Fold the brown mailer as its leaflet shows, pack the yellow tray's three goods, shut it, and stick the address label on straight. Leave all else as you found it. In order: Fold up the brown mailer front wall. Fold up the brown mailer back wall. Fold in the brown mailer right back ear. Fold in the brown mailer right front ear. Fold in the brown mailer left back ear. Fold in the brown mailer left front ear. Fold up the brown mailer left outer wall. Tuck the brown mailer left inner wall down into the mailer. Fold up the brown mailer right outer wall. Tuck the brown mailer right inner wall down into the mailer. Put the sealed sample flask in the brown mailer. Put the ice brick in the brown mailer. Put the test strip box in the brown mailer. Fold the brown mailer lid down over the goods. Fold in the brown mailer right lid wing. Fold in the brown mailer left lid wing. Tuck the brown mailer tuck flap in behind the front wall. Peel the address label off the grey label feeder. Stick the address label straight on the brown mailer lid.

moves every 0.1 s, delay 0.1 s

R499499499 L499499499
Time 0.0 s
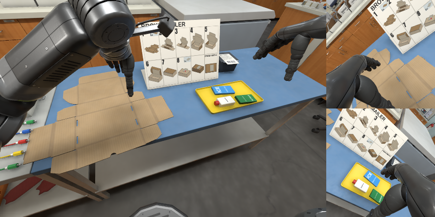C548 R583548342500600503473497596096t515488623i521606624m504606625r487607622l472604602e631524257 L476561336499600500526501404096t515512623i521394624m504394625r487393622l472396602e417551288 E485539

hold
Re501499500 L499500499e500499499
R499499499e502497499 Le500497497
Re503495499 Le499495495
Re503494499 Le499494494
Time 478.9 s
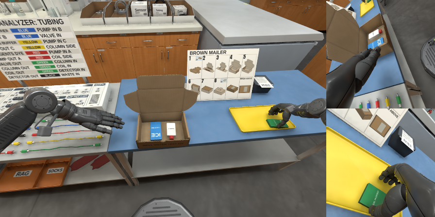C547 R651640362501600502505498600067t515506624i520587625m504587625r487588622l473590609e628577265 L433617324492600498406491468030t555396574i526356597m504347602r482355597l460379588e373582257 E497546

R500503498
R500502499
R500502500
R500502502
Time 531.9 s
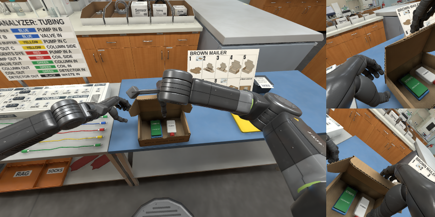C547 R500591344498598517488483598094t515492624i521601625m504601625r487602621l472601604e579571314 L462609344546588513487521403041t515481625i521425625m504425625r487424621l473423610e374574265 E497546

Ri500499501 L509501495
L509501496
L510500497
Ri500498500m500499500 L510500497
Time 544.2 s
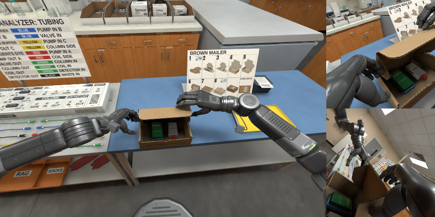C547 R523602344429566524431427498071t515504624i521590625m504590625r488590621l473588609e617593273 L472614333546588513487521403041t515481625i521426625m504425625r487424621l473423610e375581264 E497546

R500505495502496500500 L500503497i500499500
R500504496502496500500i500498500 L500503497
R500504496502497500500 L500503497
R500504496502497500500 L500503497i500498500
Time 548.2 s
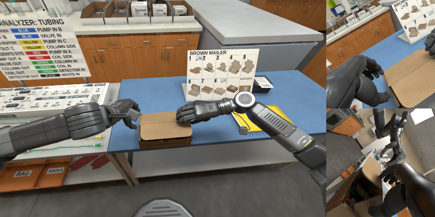C547 R525611337440578518421446471071t515504625i521591625m504589625r488590621l473590609e616591276 L476598330523596516498517401041t515481625i521425626m504425625r487424621l473423610e388576285 E497546

L537497502499493510500
Ri500496500 L537499501498494510500e559491535
L536499501499494509500e555479531
Ri500496500 L533505502499495507500e545472524
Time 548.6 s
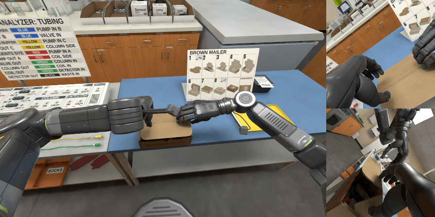C547 R525611337439578518421445471071t515504625i521590626m504589625r488590621l473590609e616591276 L492597331505599515506515401041t515481625i521425626m504425625r487424621l473423610e416572306 E497546

L528512502500496505500e534474517
Ri500496500 L520515501500498503500e523480510
Ri500496500 L512515500e514485506
L505514500e506490503
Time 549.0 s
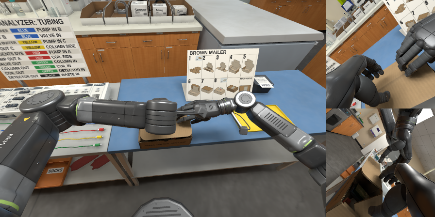C547 R524611337439578518421445471070t515504625i521590625m504589625r488590621l473590609e615591276 L501602332498599515510515402041t515481625i521425626m504425625r487424621l473423610e426563311 E497546

L501512500e502495501
Ri500496500 L500511499
L500509499
L500508499
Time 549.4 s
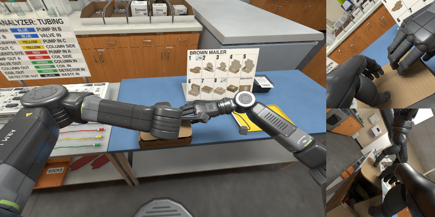C547 R524611337440578518421445471070t515504625i521588625m504589625r488590621l473590609e616591276 L503607332498599515510515402041t515481625i521425626m504425625r487424621l473423610e427563311 E497546

L500506500
Ri500499500
Ri500502500
Ri500503500 L499500499
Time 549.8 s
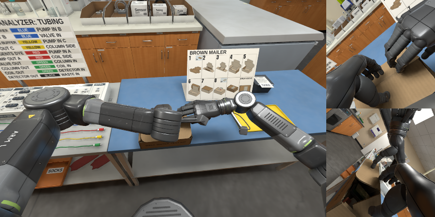C547 R525611337440578518421445471069t515504625i521586625m504589625r488590621l473590609e616591276 L503609332498599514509515402042t514482624i521425626m504425625r487424621l473423610e427564311 E497546

Lt501499500
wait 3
R498499498
hold
R498499499
Lt502499500
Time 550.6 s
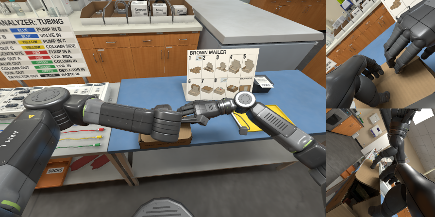C547 R524611337440578518421446471070t515504625i521589625m504589625r488590621l473590609e616591276 L503609332498599514509515402042t515482624i521425626m504425625r487424621l473423610e427564311 E497546

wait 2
R502493501
R504488504499500499500
R506487515498501496500
R506491525496501494500m500501500
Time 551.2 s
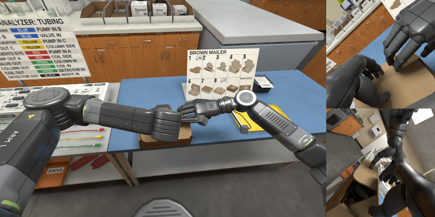C547 R525608338440578517421446472070t515504625i521589625m504589625r488590621l473590609e615589278 L503609332498599515509515402041t515482624i521425626m504425625r487424621l473423610e427564311 E497546

R505494532495502492500
R503496534495502492500e484488528
R500497533496502492500e482487529 Lt501498500
R499498533495502491500t500499500i500501500r500501500 Lt501498499
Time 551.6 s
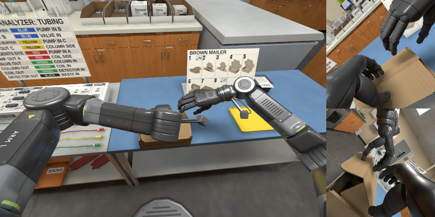C547 R528607351449585513415452477070t515504625i521589625m504590625r488590621l473590609e609585289 L503609332498599515509515402042t516482624i521425626m504425625r487424621l473423610e427564311 E497546

R495501532494502490500 Lt500498499
R491503532494503489500
R487506530494503488500
R485509528494503488500t500499500i500501500m500501500r500501500l500502499
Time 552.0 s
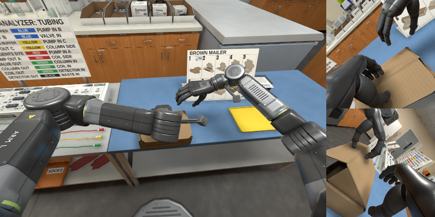C547 R526608363461592507409463483071t515504625i521590625m504590625r488590621l473590609e598581301 L503609332498599515509515402041t516481624i521425626m504425625r487424621l473423610e427564311 E497546

R483513525493503487500
R481516520493503487500 Lt500499501
R479518512494503489500
R477520504496503491500 Lt499499501
